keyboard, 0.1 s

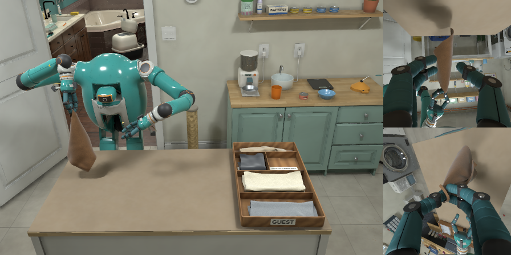R -596 720 1494, 9 90 -42, 12 41 90, 0, tips 0 -6 143, 12 6 145, -12 7 144. L -352 849 1478, -86 50 -7, 2 -10 -100, 35, tips 0 26 145, 12 -26 147, -12 -25 147. Base. Camera 1878, -2 48 87, 100 3 0

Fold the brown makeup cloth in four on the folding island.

R> d1 r1 L> d2 f8 w1 i1 j2 x2 thumb 0 2 0
